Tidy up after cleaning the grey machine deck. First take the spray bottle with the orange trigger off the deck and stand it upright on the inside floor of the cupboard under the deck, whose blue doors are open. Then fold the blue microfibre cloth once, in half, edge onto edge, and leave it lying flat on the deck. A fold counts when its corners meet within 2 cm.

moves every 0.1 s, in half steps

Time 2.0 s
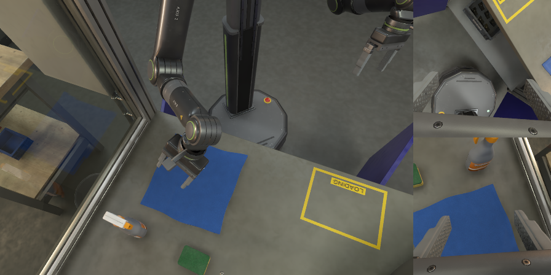C562 R459672308448584482429469563081e456644383 L614668393480593468413468462110e609656468

R473472450485530513497 L505504605507502492500
R475472450485530511500 L502500588506502494500
R475470452485530511500 L500498566506502496500
R475468454485530511500 L497498540
R475466458485530511500 L499500516502500500500
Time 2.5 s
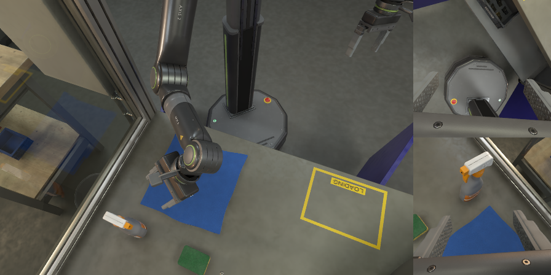C562 R452664294435575489454472584078e461637369 L614668411483595472412473462110e611652488

R477466460485530511500
R476464464485530511500
R476460466485530511500
R476458470485532511500
R478456472487532511500
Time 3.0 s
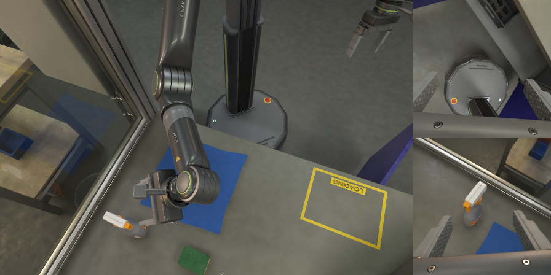C562 R445654284426567501485481597078e466627355 L614668411483595473412473462110e611652488

R480454475487530511500
R480452477485530511500
R479450479485530511500
R481450483485530511500
R483450489487528511500
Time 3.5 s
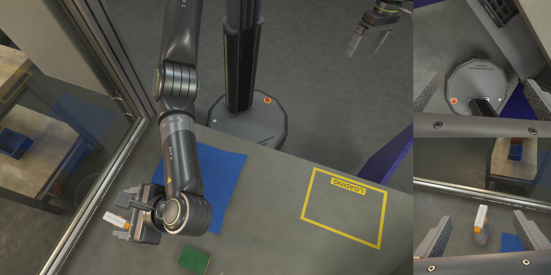C562 R439642277421560516515494599078e472613343 L614668411483595473412473462110e611652488

R486456493489522509500
R490466497491516507500
R496478502494510504500
hold
R502496506500500500500
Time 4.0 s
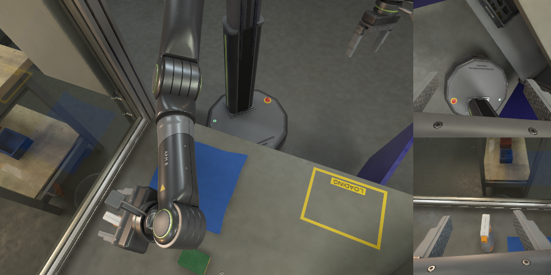C562 R437636276421557521526500597078e475604338 L614668411483595473412473462110e611652488

hold
R500498504
hold
L502500504
R502498504
L502498504
